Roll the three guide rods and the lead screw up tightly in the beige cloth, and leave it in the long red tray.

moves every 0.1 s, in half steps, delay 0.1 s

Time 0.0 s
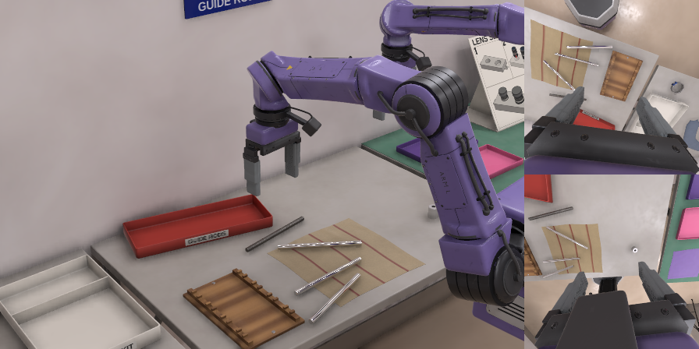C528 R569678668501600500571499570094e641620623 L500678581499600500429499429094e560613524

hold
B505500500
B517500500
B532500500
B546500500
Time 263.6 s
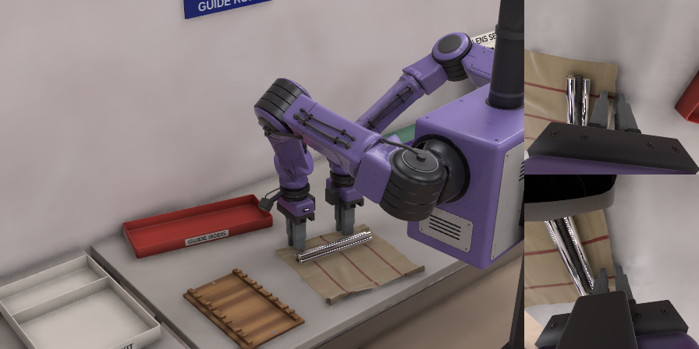C528 R543753657503600495453506588016e607651683 L513753642503600497452504588017e506640584

R504502495500500500496 L502500494500500500496
R504502493 L502500494
R504502493500500500497 L502500494500500500497
R504502493
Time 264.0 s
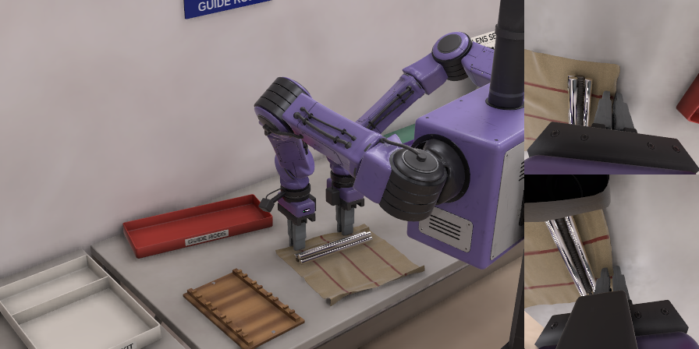C528 R543753656503600496453505588010e607651683 L513753641503600497452504588009e506639584

R504502495 L503502497
R504502495 L503502497
R502502494 L503502497500500500495
R502502494 L502502494
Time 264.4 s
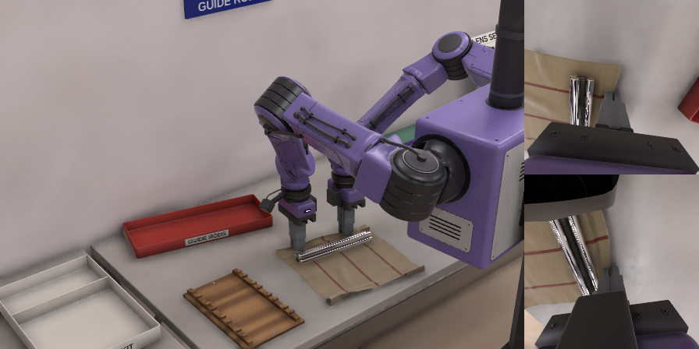C528 R544753655503600496453505588004e607650683 L514753641503600496452504588002e506639584

R502502494 L502502494
hold
R503502497500500500495
hold
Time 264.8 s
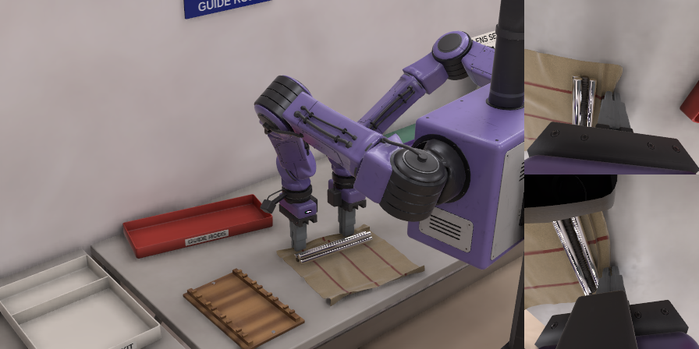C528 R544753655503600496453505588004e607650683 L514753640503600497452504588002e506639584

hold
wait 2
R500500503 L498498499
R500496503 L498494499502500501500
R500492503503500503500 L500488500504500501500
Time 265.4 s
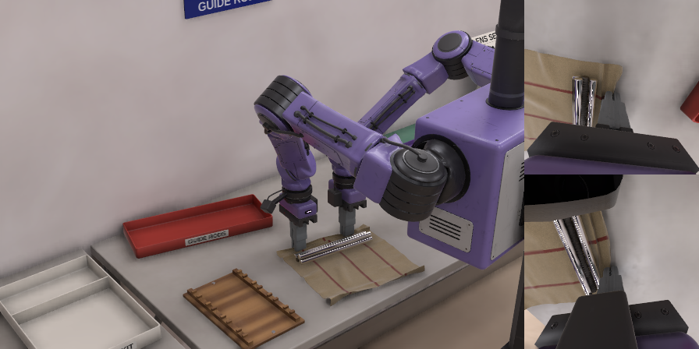C528 R544753655503600496453505588001e607650683 L514753640503600497452504588002e506638584

R501490498506500502500 L501486498506500502500
R504488495506500502500 L503482497506500502500
R505486494506500502500e504488501 L502482494505500504500
R505484494 L504482493505500504500
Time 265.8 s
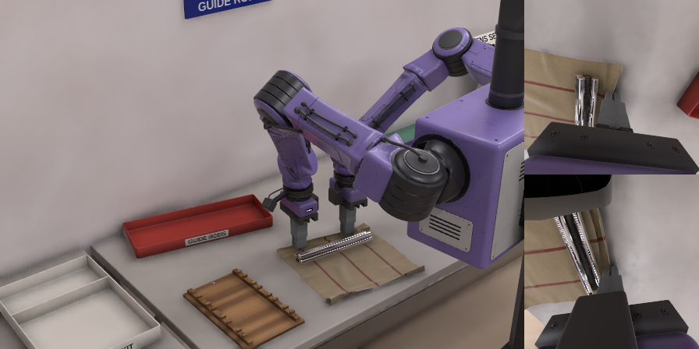C528 R544751654501600498453502588001e607648683 L514750640502600500452501588002e506636583

R504484493506500502500 L503484490503500503500
R504486493 L503486490503500503500
R503488490 L503488490
R505490491 L505488488
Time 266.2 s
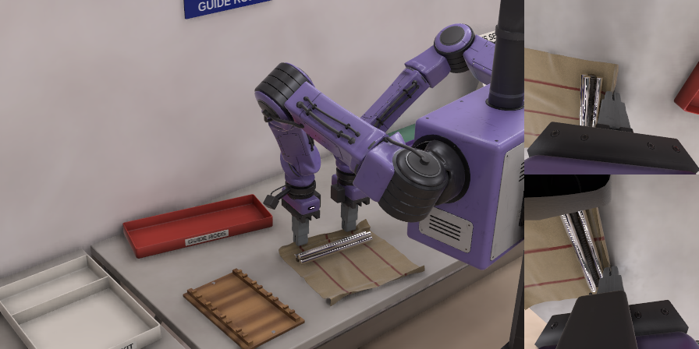C528 R545749653500600501453499588001e608646683 L515748638500600502452498588002e506632581

R505490491 L506488490
R506490492 L505488491
R505490494 L504490493
R505490494 L504490493
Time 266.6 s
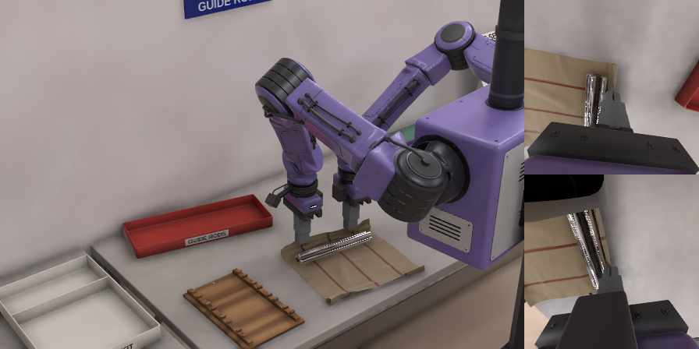C528 R546747651500600501453499588001e608644683 L516746636500600502452498588002e507629580

R504490493 L504492493
R502492494 L502492494
R503492497 L501492496
R501494498
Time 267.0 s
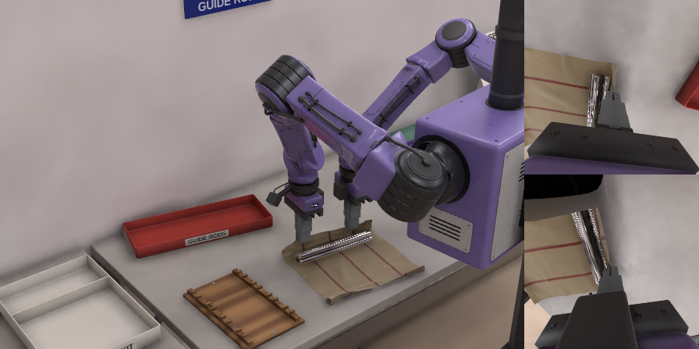C528 R546745650500600501453499588001e608643683 L516744635500600502452498588002e507627579

R501494498 L501496498
hold
hold
hold
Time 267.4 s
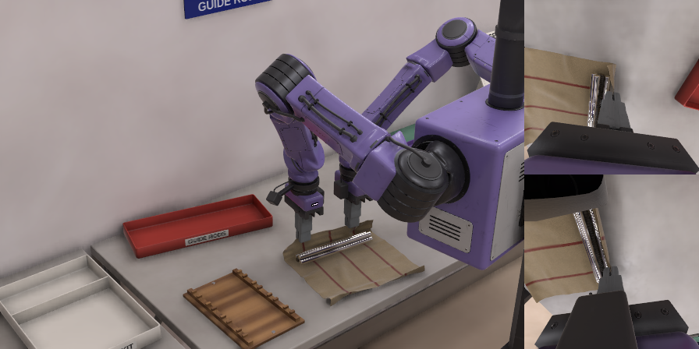C528 R547744650500600501453499588001e608642683 L517744635500600502452498588002e507627579

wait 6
R500500503 L499498502
R498500506 L498498506
R496498507 L496498507
R496496507 L496498507
L496496505
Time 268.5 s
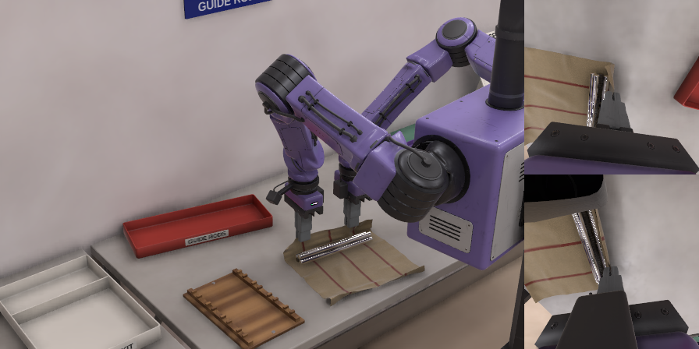C528 R546744651500600501453499588001e608642683 L516744636500600502452498588002e507627579

R499494504
R500494503 L499494502
R500492500 L500492500
R501494498 L500492500
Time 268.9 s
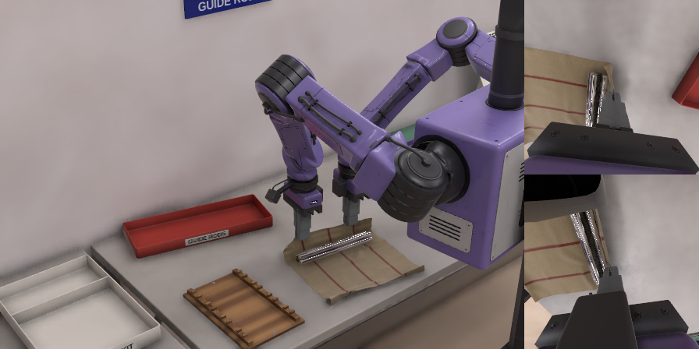C528 R546744652500600501453499588001e609641683 L516743636500600502452498588002e507627579

L500494497
R501496498 L498494499
R501496498
L500496500
